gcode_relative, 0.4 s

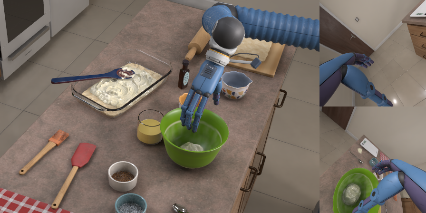R 633 -657 186, 0 0 -100, 98 -19 0, 116, tips 15 -27 139, 23 111 142, 6 111 142, -11 112 137. L 751 -42 266, 0 0 -100, -100 0 0, 116, tips 15 27 139, 23 -111 142, 6 -111 142, -11 -111 137. Camera 1766 -404 1128, -74 -25 -63, -38 92 8

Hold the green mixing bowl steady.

T1 G91 G1 X-0.3 Y-2.0 Z-4.7 A0.2 B-0.2 C-0.3 S116.2
